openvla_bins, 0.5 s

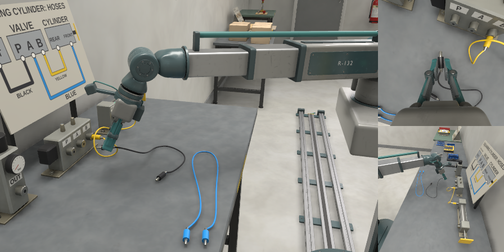R -208 45 903, -43 85 32, -10 -39 91, 13. Camera 490, 0 -92 -39

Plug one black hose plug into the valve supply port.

95 141 141 127 183 151 0
